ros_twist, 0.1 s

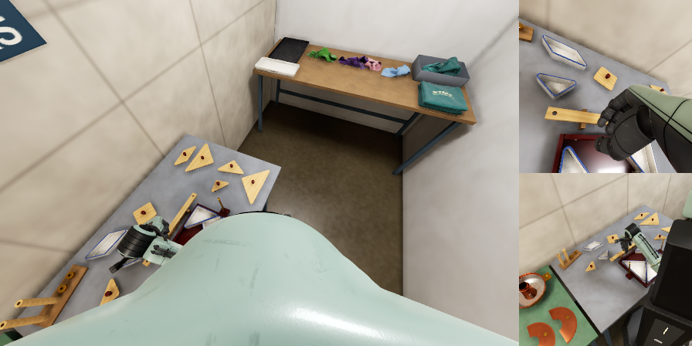R 249 389 920, -14 -13 -98, 78 60 -19, 17, tips 20 38 149, 31 75 150, 8 74 150, -13 48 80. Base. Camera 99 -1 1666, 54 -1 -84, -1 -100 0

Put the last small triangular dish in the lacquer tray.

twist: {linear: {x: -0.049, y: 0.204, z: -0.024}, angular: {x: 0.05, y: -0.05, z: 0.61}}
gripper: {position: 0.017}
thumb: {thumb_x: 0.000, thumb_y: 0.000, thumb_z: 0.000}
index: {index_x: 0.000, index_y: 0.000, index_z: 0.000}
middle: {middle_x: 0.000, middle_y: 0.000, middle_z: 0.000}
ring: {ring_x: 0.000, ring_y: 0.000, ring_z: 0.000}
cmd_vel: {linear: {x: 0.000, y: 0.000}, angular: {z: 0.00}}
